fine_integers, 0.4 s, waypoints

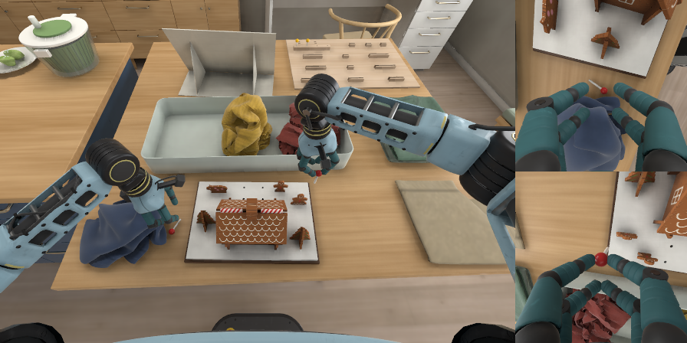R 498 -156 176, -1 -20 -98, -10 98 -20, 12, tips 19 -14 131, 19 14 131, -19 7 128, -19 -7 129. L 393 232 125, 4 -12 -99, -97 -22 -1, 29, tips 19 23 131, 19 -23 131, -19 -23 131, -19 23 131. Base. Head 0 55. Camera 126 1 687, 57 0 -82, 0 -100 0
49812,-15563,17605,1473,-30995,3089,1205,1864,-1377,13088,1857,1448,13056,-1857,693,12793,-1857,-683,12855,39265,23237,12490,23947,-19073,1616,2890,1862,2260,13118,1857,-2250,13118,-1857,-2276,13093,-1857,2263,13101,0,0,0,8,9611

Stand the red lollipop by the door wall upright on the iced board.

50914,-9557,16070,-2102,-30979,3398,0,1864,-726,12868,1857,505,12688,-1857,483,12699,-1857,-495,12789,38585,23868,5790,24895,-17724,1699,2853,1862,2239,13138,1857,-2258,13112,-1857,-2286,13087,-1857,2271,13095,5,0,1,1,9611
